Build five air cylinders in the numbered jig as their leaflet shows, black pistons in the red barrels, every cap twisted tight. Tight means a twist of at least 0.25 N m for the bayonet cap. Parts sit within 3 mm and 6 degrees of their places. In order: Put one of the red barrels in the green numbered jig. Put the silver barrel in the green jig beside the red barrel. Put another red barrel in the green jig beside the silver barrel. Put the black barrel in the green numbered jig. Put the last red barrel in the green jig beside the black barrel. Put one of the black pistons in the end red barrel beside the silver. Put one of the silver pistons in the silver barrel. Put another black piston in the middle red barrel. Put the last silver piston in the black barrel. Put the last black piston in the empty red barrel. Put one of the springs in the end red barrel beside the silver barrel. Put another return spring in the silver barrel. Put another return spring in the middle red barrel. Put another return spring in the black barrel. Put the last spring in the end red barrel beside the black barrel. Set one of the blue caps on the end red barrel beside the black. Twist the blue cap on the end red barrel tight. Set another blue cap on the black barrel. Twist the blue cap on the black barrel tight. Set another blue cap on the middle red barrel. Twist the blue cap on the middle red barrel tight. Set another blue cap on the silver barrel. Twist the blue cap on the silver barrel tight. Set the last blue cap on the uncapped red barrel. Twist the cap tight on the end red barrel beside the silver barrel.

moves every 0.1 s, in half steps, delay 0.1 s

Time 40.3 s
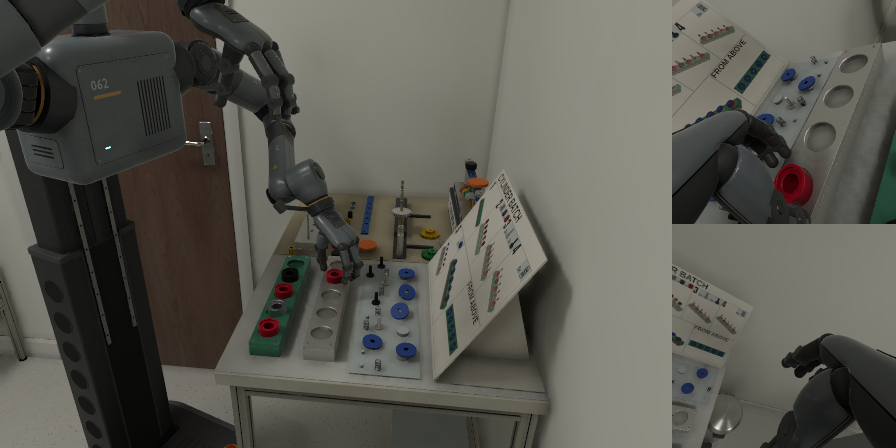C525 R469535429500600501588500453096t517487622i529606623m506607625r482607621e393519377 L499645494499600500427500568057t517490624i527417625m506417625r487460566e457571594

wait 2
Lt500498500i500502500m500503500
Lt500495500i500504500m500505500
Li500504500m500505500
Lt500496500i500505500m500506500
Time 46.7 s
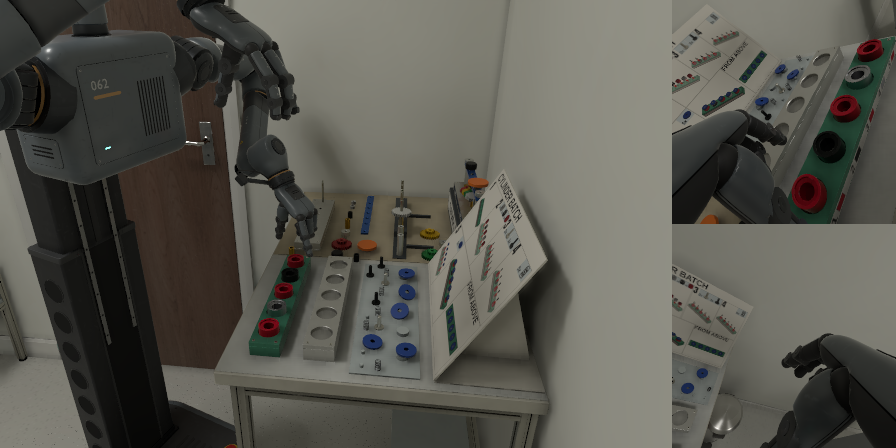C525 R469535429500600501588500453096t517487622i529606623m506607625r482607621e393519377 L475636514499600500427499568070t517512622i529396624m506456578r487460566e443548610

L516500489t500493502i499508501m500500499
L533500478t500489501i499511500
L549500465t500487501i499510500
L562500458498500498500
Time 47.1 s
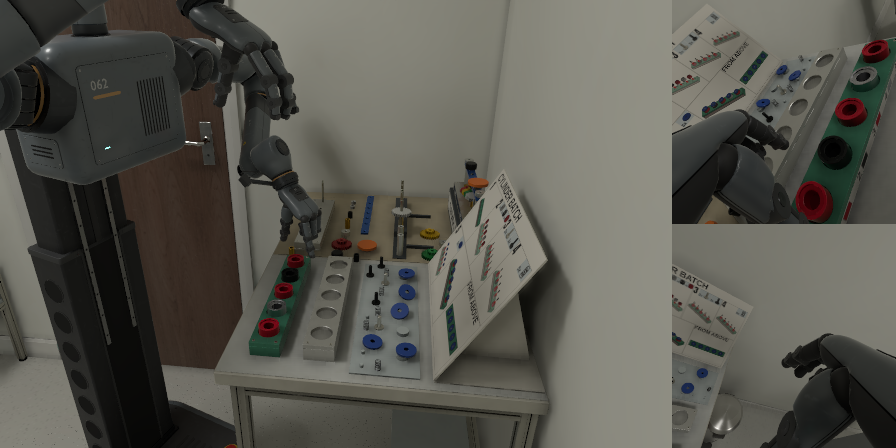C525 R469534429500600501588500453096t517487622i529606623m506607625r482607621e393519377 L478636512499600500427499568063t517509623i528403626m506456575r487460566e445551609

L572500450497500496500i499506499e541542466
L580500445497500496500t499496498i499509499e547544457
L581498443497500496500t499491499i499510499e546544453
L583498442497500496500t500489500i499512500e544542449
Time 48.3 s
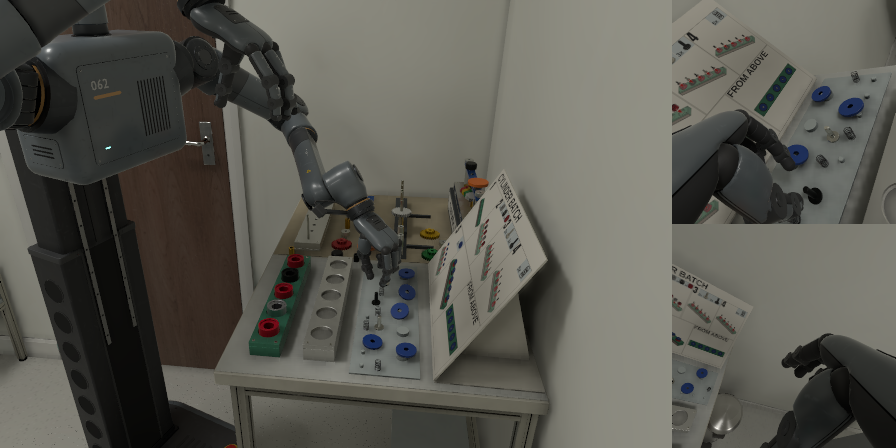C525 R469535428500600501588500453096t517487622i529606623m506607625r482607621e393519377 L522642481503600496427505568012t517474623i525436625m506456575r487460566e468574581

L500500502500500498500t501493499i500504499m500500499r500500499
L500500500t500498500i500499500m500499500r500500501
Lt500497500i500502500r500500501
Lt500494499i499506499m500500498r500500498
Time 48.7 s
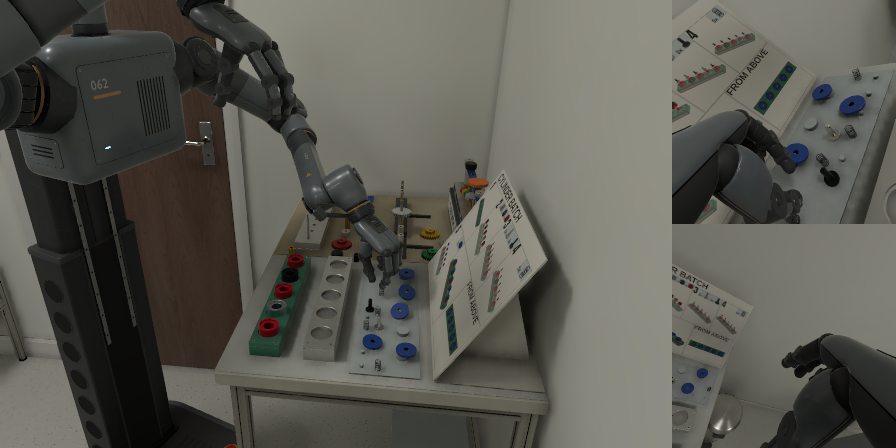C525 R469534429500600501588500453096t517487622i529606623m506607625r482607621e393519377 L522643481504600495427506568008t517471623i525438624m506456574r487460566e467575581

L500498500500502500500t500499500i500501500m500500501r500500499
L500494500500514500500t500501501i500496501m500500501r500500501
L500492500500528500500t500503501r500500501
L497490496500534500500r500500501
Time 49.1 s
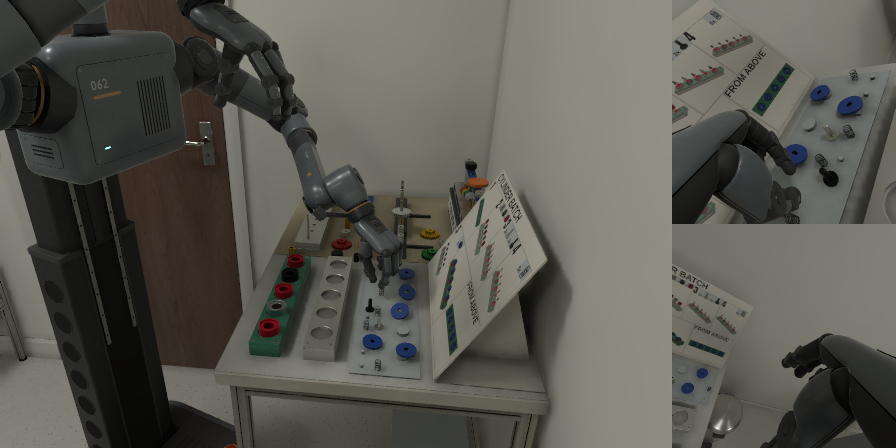C525 R469535428500600501588500453096t517487622i529606623m506607625r482607621e393519377 L522642481504600495430506571006t517470623i525439624m506456575r487460566e468574581

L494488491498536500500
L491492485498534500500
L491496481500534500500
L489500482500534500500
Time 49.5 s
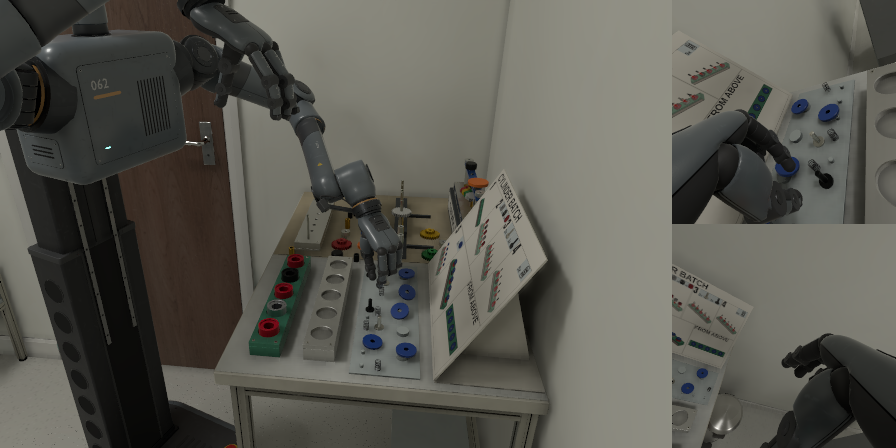C525 R469535429500600501588500453096t517487622i529606623m506607625r482607621e393519377 L521641479503600494451507587009t517471624i525436625m506456575r487460567e473565581

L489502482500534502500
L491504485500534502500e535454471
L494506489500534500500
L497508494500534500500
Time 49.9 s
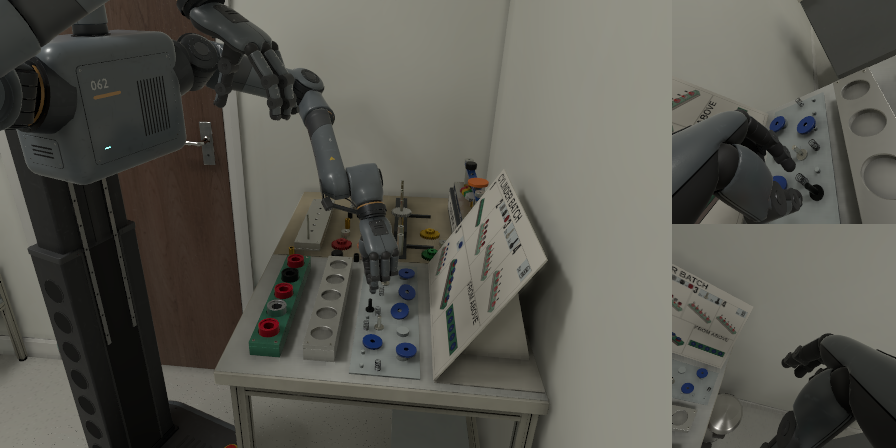C525 R469535429500600500588500453096t517487622i529606623m506607625r482607621e393519377 L519641476501600493472507596009t517471624i525436625m506456575r487460567e480557576

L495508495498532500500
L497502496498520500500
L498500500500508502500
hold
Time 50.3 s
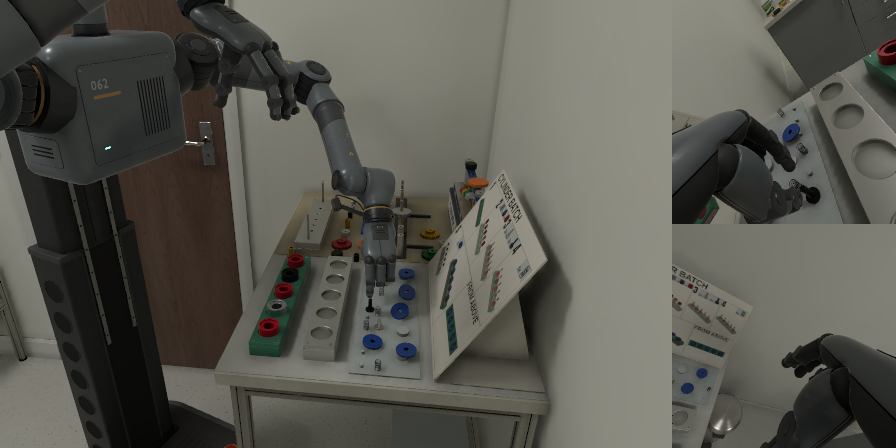C525 R469535428500600501588500453096t517487622i529606623m506607625r482607621e393519377 L518643474500600492496508600009t517471624i525436625m506456575r487460567e484553572

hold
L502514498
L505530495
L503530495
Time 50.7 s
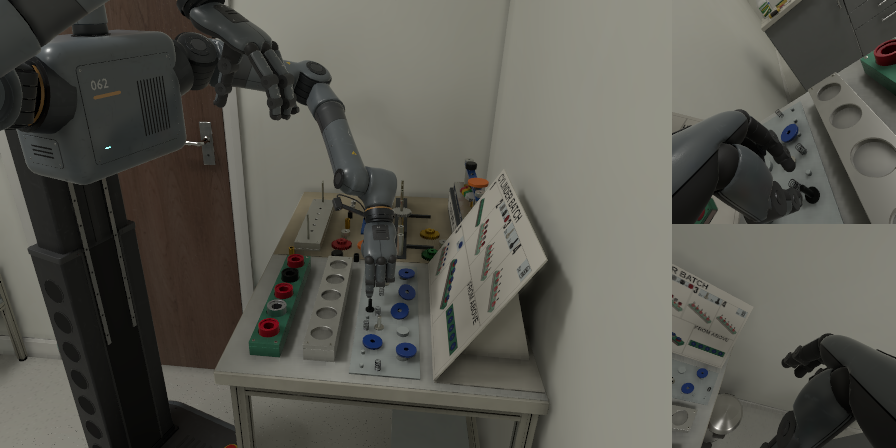C525 R469534429500600501588500453096t517487622i529606623m506607625r482607621e393519377 L519644474499600493497507600009t517471624i525436625m506456575r487460567e484554571

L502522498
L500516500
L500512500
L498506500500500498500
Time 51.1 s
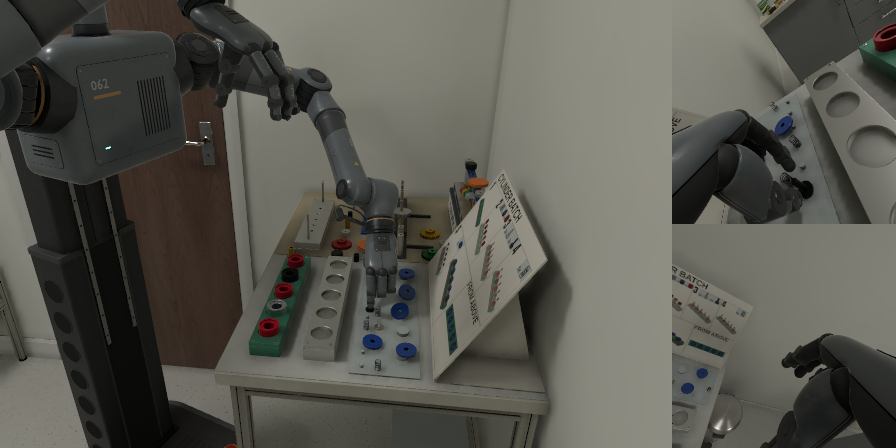C525 R469535428500600501588500453096t517487622i529606623m506607625r482607621e393519377 L519649474499600493497507600009t517471624i525436625m506456575r487460567e484557568

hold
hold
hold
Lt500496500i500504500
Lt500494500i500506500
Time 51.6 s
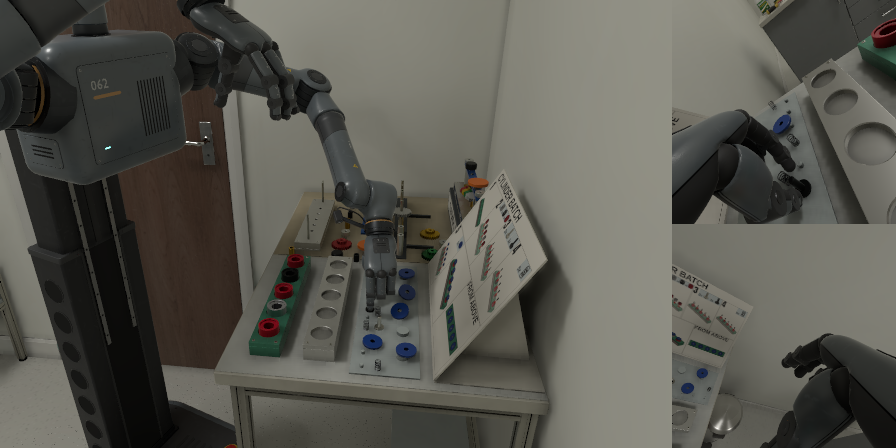C525 R469535428500600501588500453096t517487622i529606623m506607625r482607621e393519377 L519650474500600493497507600009t517471624i525436625m506456575r487460567e484558568

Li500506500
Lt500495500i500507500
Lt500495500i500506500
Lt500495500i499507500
